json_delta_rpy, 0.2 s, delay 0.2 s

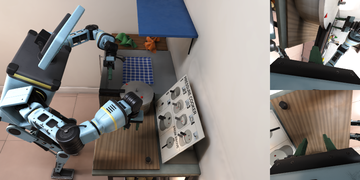R 570 -289 1005, -1 1 -100, -100 3 1, 54. L 444 59 1035, 0 -87 -50, 0 -50 87, 0. Base. Camera 528 -940 1954, 5 70 -71, 100 -2 5

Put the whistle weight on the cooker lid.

{"right": {"position": {"x": 25.3, "y": -37.2, "z": -12.6}, "rotation": {"roll": -0.1, "pitch": 0.2, "yaw": 0.4}}}
